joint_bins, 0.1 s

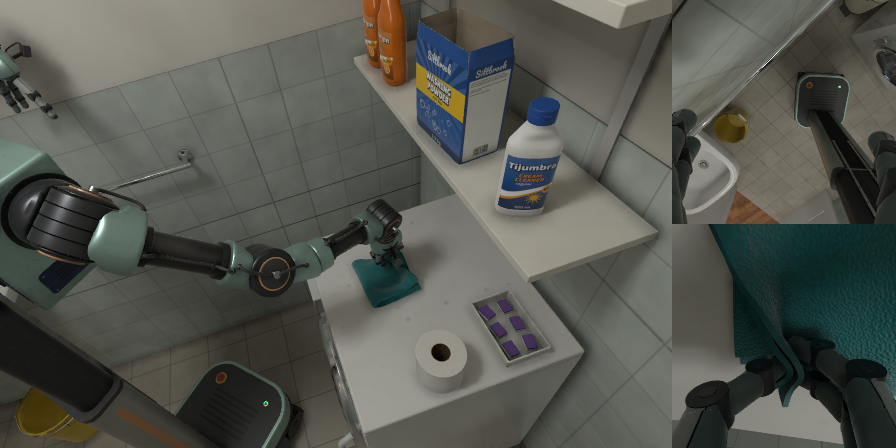R joints 28 31 46 38 -69 -166, 559 -503 39, 23 10 -97, -77 62 -12, 0, tips 0 -4 145, 12 10 148, -12 10 147. L joints 19 142 130 -37 77 -66, 314 326 547, 0 0 -100, 0 -100 0, 126, tips 0 75 145, 12 -74 147, -12 -74 147. Torso joints 884. Camera -61 -830 954, 54 42 -73, 47 -87 -16

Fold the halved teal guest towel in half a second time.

128 129 127 129 128 127 0 128 128 128 128 128 128 128 128 128 128 128 128 128 128 128 255 128 128 128 128 128 128 128 128 128 128
